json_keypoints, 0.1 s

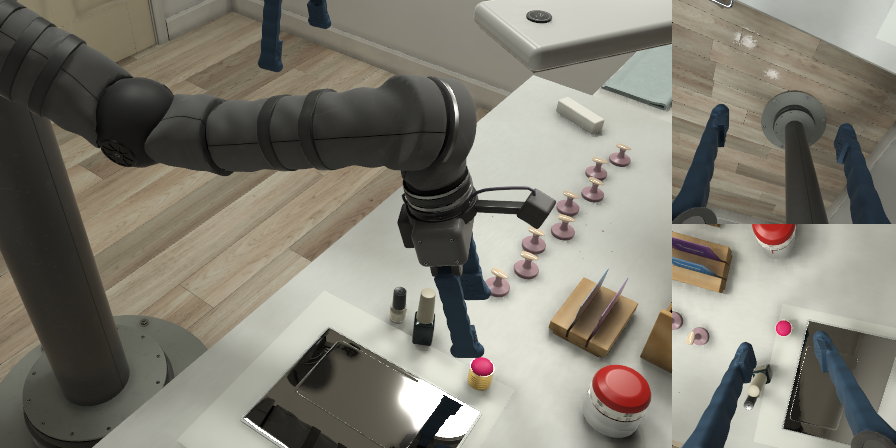R 726 -384 113, 29 -5 -96, -16 -99 0, 70. L 491 -22 249, 0 0 -100, -37 -93 0, 124. Camera 626 -910 703, -7 75 -66, 100 9 0
{"right": {"points": [691.8, -378.0, 227.4, 733.4, -339.4, 112.5, 719.3, -428.1, 112.7]}, "left": {"points": [491.1, -22.0, 368.9, 464.7, -89.1, 248.9, 517.7, 44.8, 248.8]}}

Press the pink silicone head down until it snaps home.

{"done": true}
